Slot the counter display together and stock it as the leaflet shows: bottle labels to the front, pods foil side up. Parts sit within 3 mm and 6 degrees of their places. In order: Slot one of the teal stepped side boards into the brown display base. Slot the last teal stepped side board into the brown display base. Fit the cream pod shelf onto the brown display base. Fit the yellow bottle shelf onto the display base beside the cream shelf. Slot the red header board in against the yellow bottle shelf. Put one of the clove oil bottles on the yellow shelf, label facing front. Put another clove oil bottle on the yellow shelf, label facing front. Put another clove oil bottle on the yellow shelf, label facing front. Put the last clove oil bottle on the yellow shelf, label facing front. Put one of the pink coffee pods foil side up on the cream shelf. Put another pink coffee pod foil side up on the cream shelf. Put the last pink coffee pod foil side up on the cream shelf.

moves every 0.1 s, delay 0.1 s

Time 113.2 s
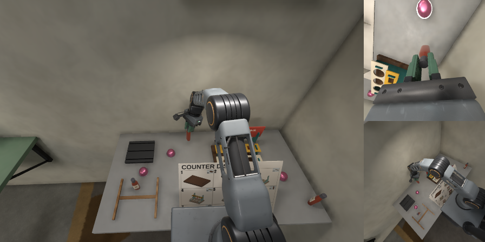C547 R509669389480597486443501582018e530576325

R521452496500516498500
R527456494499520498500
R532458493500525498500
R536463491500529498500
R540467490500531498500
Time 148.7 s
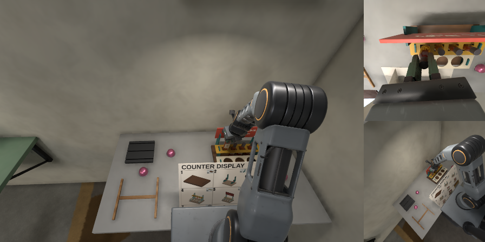C547 R559669370496597523598500519018e550556306

hold
hold
hold
R500498500
R500497500
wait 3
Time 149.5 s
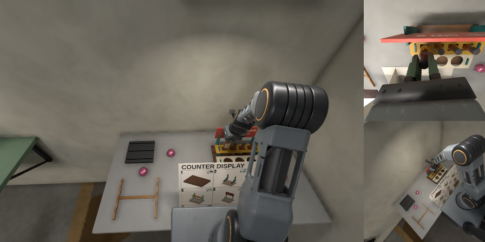C547 R559668370496597523598500519018e550555305

hold
R501501500500499499500
R501502500
R500502500500500500500
R500501500
R500501500
R500502500
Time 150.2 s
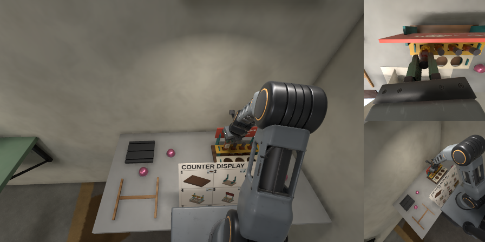C547 R559669370496597523598499520018e550556306

R500503500
R500500500
hold
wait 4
R500499500
R500497500
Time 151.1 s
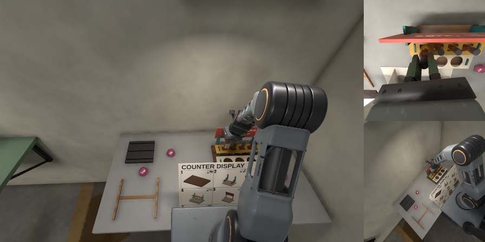C547 R559669370496597523598499520018e550556306

hold
hold
hold
hold
R498501500501502501500
R497501501501503502500
